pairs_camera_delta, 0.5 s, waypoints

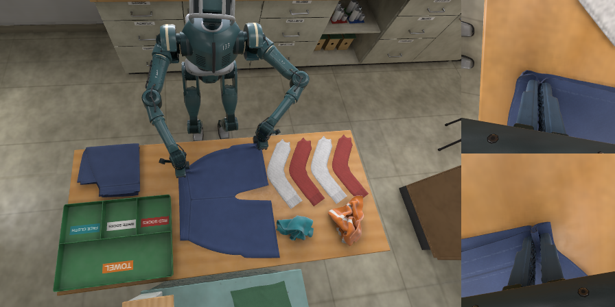R -258 99 1357, -7 38 92, -12 -92 37, 8. L 159 -40 1452, -9 38 92, 12 92 -37, 4. Base. Camera 1323, 8 -38 -92

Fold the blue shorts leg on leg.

R: position x=+0 y=-5 z=-6 rotation rx=+0.2 ry=-0.2 rz=+0.1 grip=-4 | L: position x=+2 y=-5 z=-5 rotation rx=+0.3 ry=+0.1 rz=-0.1 grip=+2 | base forward=+0 left=+0 turn_left=+0.0
